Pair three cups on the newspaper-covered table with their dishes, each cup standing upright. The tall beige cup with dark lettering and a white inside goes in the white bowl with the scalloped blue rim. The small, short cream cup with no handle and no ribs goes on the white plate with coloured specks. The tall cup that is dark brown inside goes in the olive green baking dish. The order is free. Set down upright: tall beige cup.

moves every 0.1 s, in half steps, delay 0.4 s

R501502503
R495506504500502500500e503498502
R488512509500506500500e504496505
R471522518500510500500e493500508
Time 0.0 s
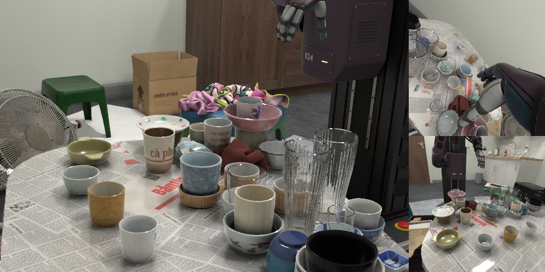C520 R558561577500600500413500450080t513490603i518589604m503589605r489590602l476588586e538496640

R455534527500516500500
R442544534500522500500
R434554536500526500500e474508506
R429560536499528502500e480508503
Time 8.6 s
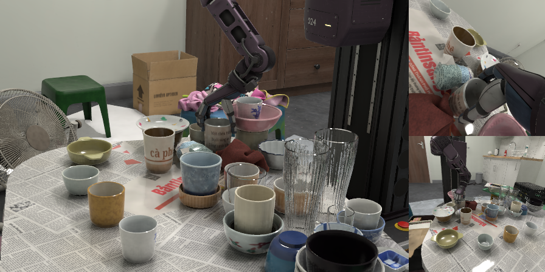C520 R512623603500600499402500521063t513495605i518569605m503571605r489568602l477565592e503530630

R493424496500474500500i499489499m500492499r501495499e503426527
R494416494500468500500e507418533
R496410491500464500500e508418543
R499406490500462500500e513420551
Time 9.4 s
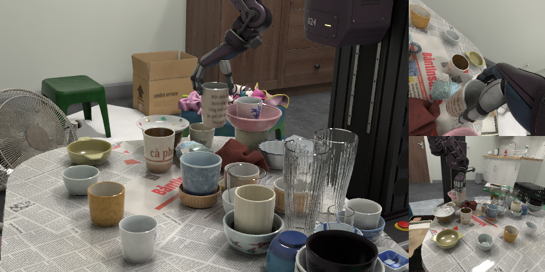C520 R509597601500600500400500493062t513495605i517568605m503570605r489567602l477565592e503508640

R533464470500472500500e513482501
R550502468500472500500e493520476
R565534470498468499500e489540455
R576552478498464499500
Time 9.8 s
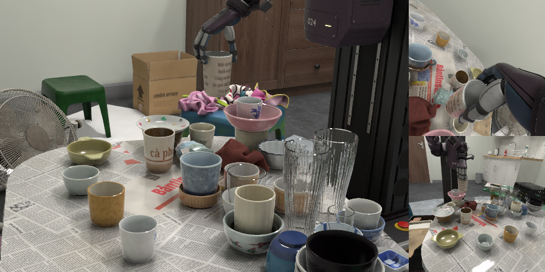C520 R511577597500600500406500466062t513495605i517568605m503570605r489567602l477565592e507492652

R582556489500462500500
R581558495500462500500
R575560496498464499500
R573568504499464497500e498572446
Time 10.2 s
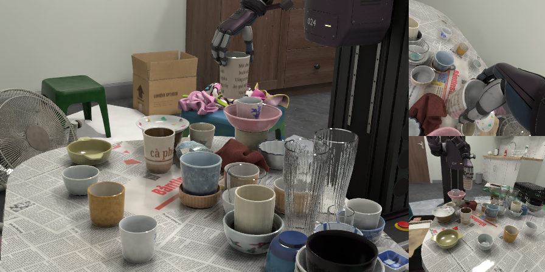C520 R523579590500600500417500445062t513495605i517568605m503570605r489567602l477565592e508494648

R568574510501462498500e481602460
R555568517500466500500t498517503e472614480
R542558519498472499500e482594492
R529544518498480499500e489562499
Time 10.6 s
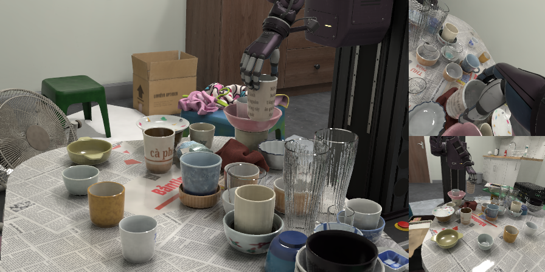C520 R540592589500600500435500424061t513495605i517568605m503570605r489567602l477565592e509504635

R516530516500486500500e492538502
R506514510e495518504
hold
hold
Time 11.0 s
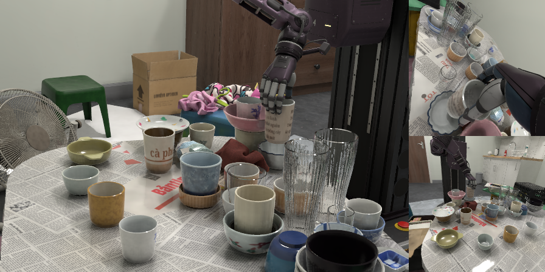C520 R550606592501600500455500411064t512492604i517568605m503570605r489567602l477565592e505525629

hold
R500514500
R501530498
R500544500e494548503
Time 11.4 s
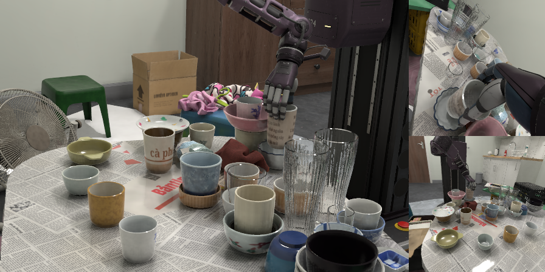C520 R552609593500600500459500409064t512492604i517568605m503570605r489567602l477565592e504531629

R501548503e490564513
R499540502
R499526502t499519503m501493499r500496500
hold
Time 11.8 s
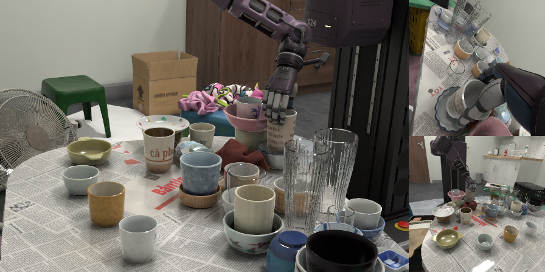C520 R552613593501600500459500409064t512492604i517568605m503570605r489567602l477565592e504534628

hold
hold
R499502502
R499504502
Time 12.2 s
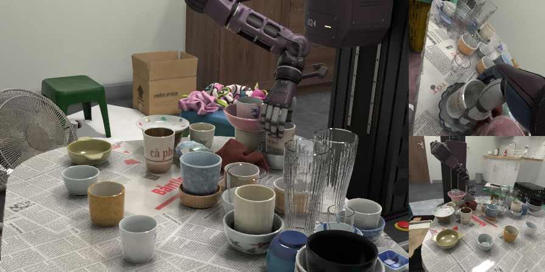C520 R552620593501600500459500409063t512493604i517568605m503570606r489567603l477565592e503544630

R501506503
R501508503
R501500503
hold
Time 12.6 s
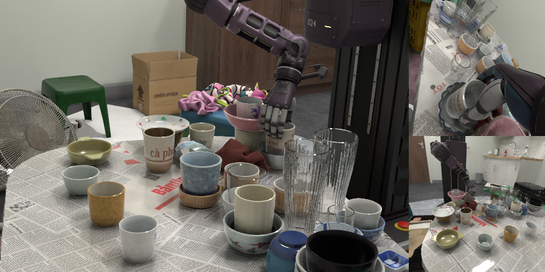C520 R551620593501600500459500409062t512494605i517568605m504570606r489567603l477565592e503544630

hold
hold
hold
hold
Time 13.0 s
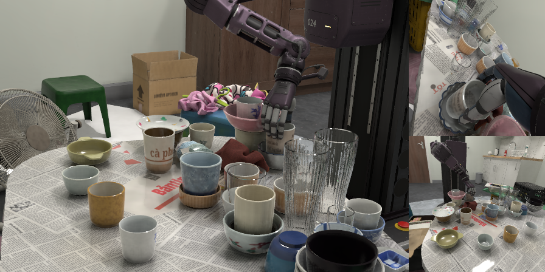C520 R551620593500600500459500409062t512494605i517568605m504570606r489567603l477565592e503545630

R500498504t500513502i500491499m500494499r501496499
Rt500505501i500497500m500498500r500499500
R501498503t500499500i500501500m500501500r500501500l500501500
R502496501t500497499i500503500m500503500r500503500l500503500
R499488502t500497499i500505500m500505500r500505500l500506500
R496478503t500498499i500522498m500520499r500524499l500517496
R490464506m500517500r500521499l500517495
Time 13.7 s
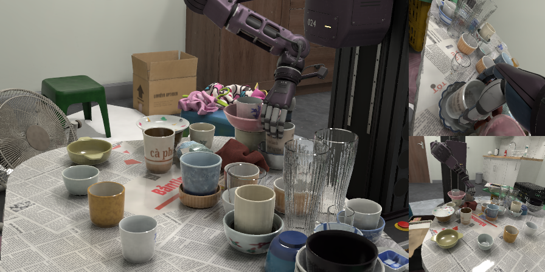C520 R551620593501600500459500409063t513494604i518568605m504570606r489567603l477565592e503544631

R476454510t500499500i500512498r501514499l500513495
R449458513495498502500e470444554
R422470516488500505500l500503499e463450578
R406486512485500506500m500500499e462466593
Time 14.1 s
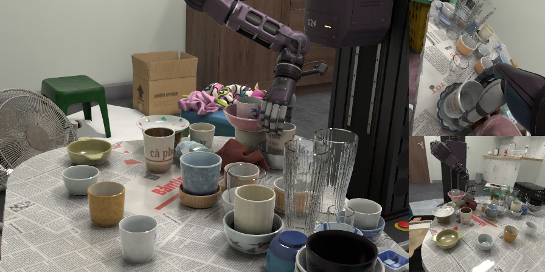C520 R551617593501600500459500409075t513490603i518577606m503578606r489576603l477573592e502542631

R399496505484500507500e463494608
R399500501484500507500l499501499e469524618
R402502500484500507500e478544618
R395500499484500507500e490536604
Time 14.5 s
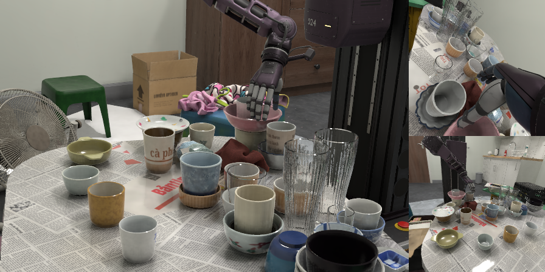C520 R540609595499600496459496409080t513489603i518589604m503590606r490590602l477586587e496532642

R392502497484500507500l500501500e495518582
R395500496482500508500e501510560
R398498498482502508500
R404502499485502506500
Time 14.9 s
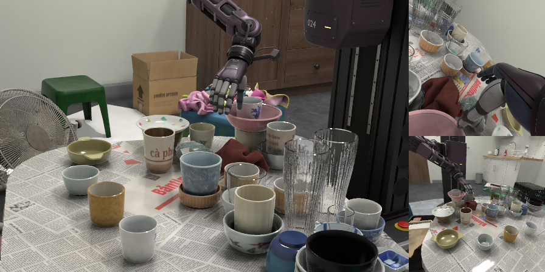C520 R518608595494599485460484410080t513489603i518589604m503590605r490590602l476587586e490535667

R415504501487500507500
R439502503490500506500
R462502502494500503500
R483502502
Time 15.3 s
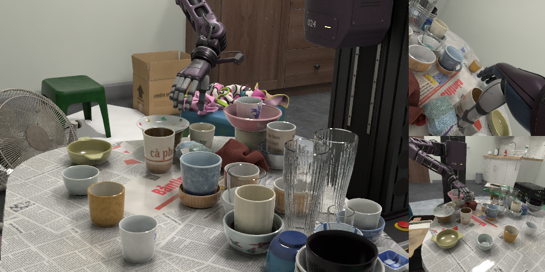C520 R495608594489596473461471413080t513489603i518589604m503590605r490590602l476588585e490538682

R495502502
hold
hold
hold
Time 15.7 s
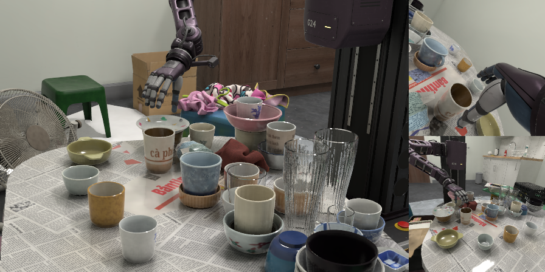C520 R481608593486593467462464415080t513489603i518589604m503590605r490590602l476588586e491542687

hold
hold
R502502501
hold
R502500501
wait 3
Rr500493501l500499501
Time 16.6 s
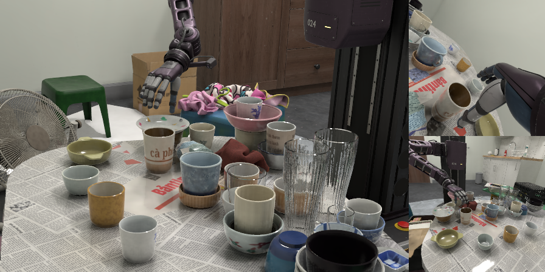C520 R480608593485593466462463415080t513489603i518589604m503590605r490590602l476588586e491542687

Ri501500500m501500500r500467497l501483506
Ri502500500r501447475l505456499
Rm502500500r502454458l506447476
Rr502477460l504464460
Rr501495476l502487468
Rr500500491l500500485
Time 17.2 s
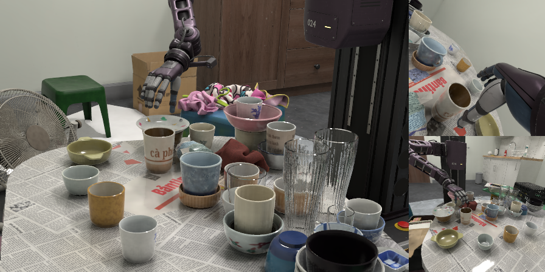C520 R480608593485593466462463415080t513489603i518589604m504590605r490569602l477578590e491542687

Rr500500496l501500496
Rt500512501i500484501m500487500l500501497
hold
Rt500513501i500486501m500487501
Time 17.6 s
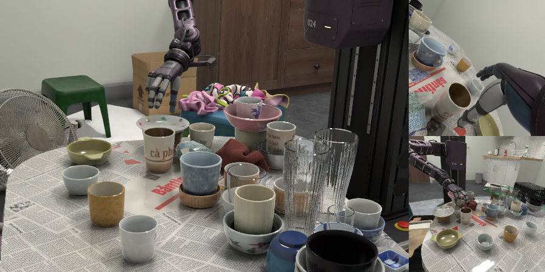C520 R480608593485593466462463415080t513489603i520589604m505590605r492533558l482532554e491542687

Rt500512500i500487500m500487500
Rt500513500i500488500m500488500
Rt500512500i500490500m500488500
Rt500509500m500495500
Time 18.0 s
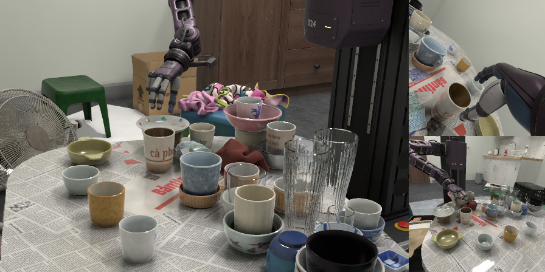C520 R480608593485593466462463415064t513500605i520575605m505579605r492534556l482533550e491542687

Rt500503500m500495500
Rt500503500m500497500
Ri500498500
Rt501510498i500495499m500495499r500500498l500500498
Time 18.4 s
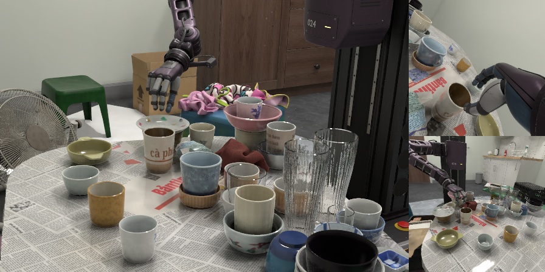C520 R480608593485593466462463415037t513514605i520562605m505565605r492534556l482533550e491542687

Rt500501500i500501500m500499500r500501500l500499500
R501508503i500502500r500500501
R503518504r500500501
R503534502m500501500
R506550501e503540490
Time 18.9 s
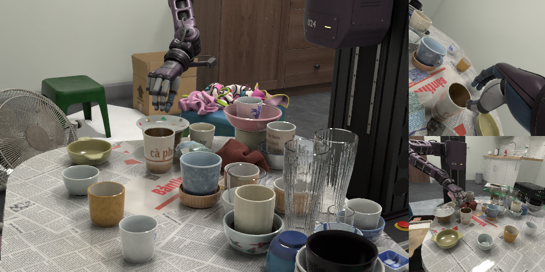C520 R480608593485593466462463415025t513521604i520558605m505559605r492534555l482533549e491542687

R504556500e504542489
R503550502e505538491
R503538504e506532494
R503526504e504522497
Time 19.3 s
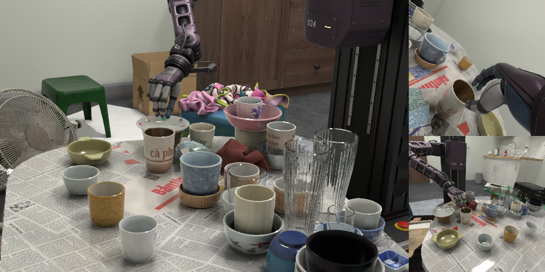C520 R481613593485593466462463415029t513518605i520561605m505560605r492534556l482532550e491545687

R503516504e502514497
R501508503e501506498
Re499500497
hold
